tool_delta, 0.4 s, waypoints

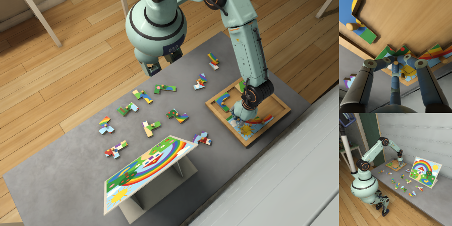R 295 897 382, -1 100 0, 77 0 -64, 8, tips 0 -11 146, 12 7 146, -9 5 146. Base. Camera 932, -2 91 42, 100 2 0

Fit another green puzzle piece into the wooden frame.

R500500500500500500515t500492500i507504500m492505500 B500500500
